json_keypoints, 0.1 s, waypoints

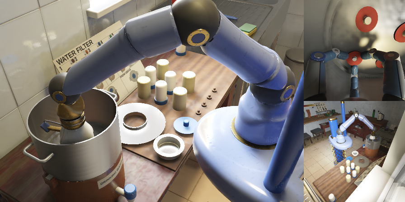R 367 415 163, -3 2 -100, -5 -100 -2, 32, tips 0 -25 132, 22 12 132, -20 11 132. Base. Camera -144 671 805, 54 -57 -62, -73 -68 -1
{"arm": {"points": [371.0, 412.6, 282.7, 368.4, 440.8, 163.2, 365.8, 388.6, 162.3], "thumb": [0.0, -24.6, 131.7], "index": [21.6, 12.1, 132.0], "middle": [-20.2, 11.1, 132.1]}, "base": [0.0, 0.0, 0.000]}

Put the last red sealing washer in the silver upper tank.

{"arm": {"points": [372.0, 411.9, 280.6, 368.3, 433.7, 161.1, 366.4, 396.0, 160.3], "thumb": [0.0, -23.1, 131.3], "index": [17.6, 9.3, 130.1], "middle": [-17.5, 9.6, 130.9]}, "base": [0.0, 0.1, 0.000]}
